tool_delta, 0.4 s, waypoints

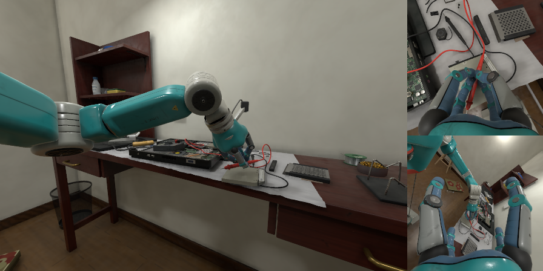R 273 -154 170, -93 21 31, 32 2 95, 126, tips 0 -73 123, 72 0 123, 0 72 123, -72 0 123. L 105 127 406, 50 75 43, 86 -46 -21, 0, tips 0 5 123, 8 0 124, 0 -8 123, -16 0 123. Camera 897, 0 16 99, 100 0 0

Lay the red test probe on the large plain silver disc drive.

R500500500 L496495507t500497498i494500497m500506497r506500498
